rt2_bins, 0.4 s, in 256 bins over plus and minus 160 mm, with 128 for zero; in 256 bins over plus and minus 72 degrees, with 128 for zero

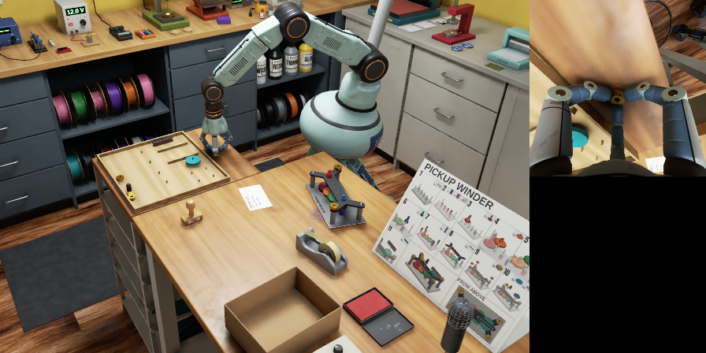R -425 -445 805, 1 1 -100, 100 3 1, 20, tips 0 -19 132, 15 9 132, -15 8 132. Base. Camera 532 -1816 1824, -40 73 -56, 87 49 1

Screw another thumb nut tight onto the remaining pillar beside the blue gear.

0 128 128 132 128 128 128 227 128 128 128 129 128 128 128 128 128 128 128 128
